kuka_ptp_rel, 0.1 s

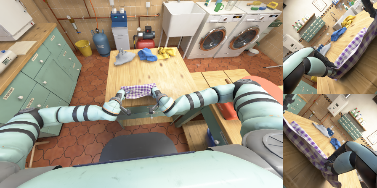R joints 56 52 -91 128 17 -92 129, 413 -115 898, 37 7 -93, 91 15 37, 0, tips 12 37 102, 14 44 105, 3 40 103. L joints 46 43 -78 125 17 -94 116, 414 68 899, 36 -8 -93, -91 18 -37, 0, tips 11 -36 105, 19 -41 105, 3 -41 107. Torso joints 308. Base. Head -6 54. Camera 97 -8 1423, 53 -6 -85, -10 -100 1

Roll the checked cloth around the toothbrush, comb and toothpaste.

R: PTP_REL {A1 3.23, A2 0.50, A3 0.36, A4 -0.94, A5 5.90, A6 2.52, A7 -1.75}
R: SET_thumb({thumb_x 0.5, thumb_y 1.0, thumb_z -0.6})
R: SET_middle({middle_x 0.5, middle_y -1.3, middle_z 0.6})
L: PTP_REL {A1 1.80, A2 -0.46, A3 1.89, A4 -1.17, A5 6.40, A6 -0.92, A7 -1.24}
